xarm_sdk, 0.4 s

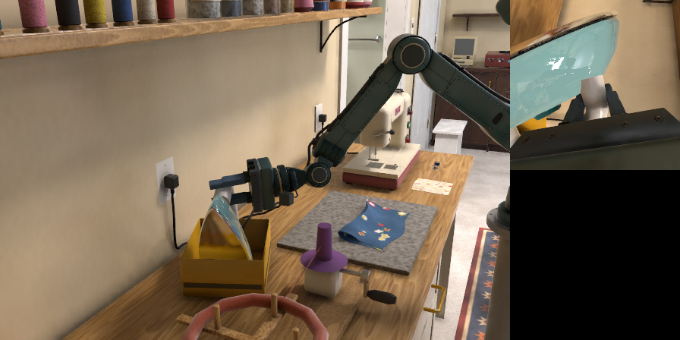R 597 348 232, 79 61 -10, -11 30 95, 35. Camera 65 1157 608, 45 -83 -32, -88 -47 -3
arm.set_servo_cartesian([596.9, 348.3, 231.6, 96.0, 17.4, 129.6])
arm.set_gripper_position(273)

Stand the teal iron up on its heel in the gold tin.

arm.set_servo_cartesian([596.6, 350.7, 233.5, 97.2, 15.1, 131.3])
arm.set_gripper_position(195)
